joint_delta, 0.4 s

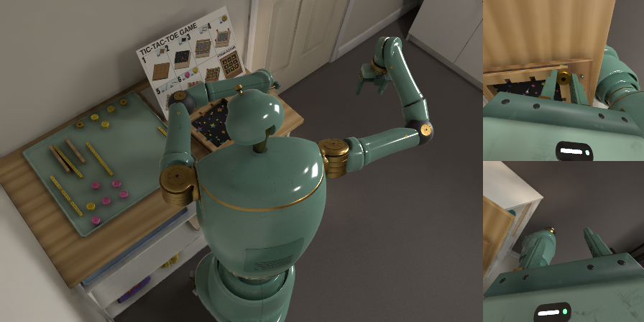R joints 81 88 -39 103 -153 158 -43, 405 -510 204, 0 0 -100, -17 -99 0, 75. L joints 103 -5 -87 82 125 -113 47, 463 -103 67, 0 0 -100, -98 -21 0, 25. Torso joints 194. Base. Camera -499 257 1386, 50 -17 -85, -23 -97 5

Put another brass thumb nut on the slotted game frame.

R500500500500501499500500 L496500498502494504500495 B500500500
